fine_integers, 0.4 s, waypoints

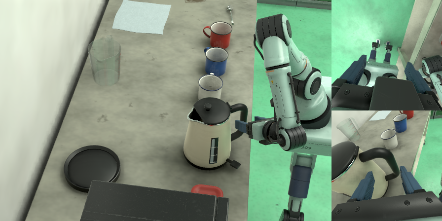R 116 -336 151, -68 -50 -53, -51 85 -14, 61. L 296 -30 369, 0 0 -100, 0 -100 0, 94. Camera 1352 -450 1407, -70 -9 -71, -14 99 2
11608,-33594,15074,4993,-21052,4681,6140,29580,-2971,36911,31404,2,20,9400

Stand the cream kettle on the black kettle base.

11284,-33555,13789,3234,-19810,5076,6140,29583,-2974,36903,31406,2,7,9400
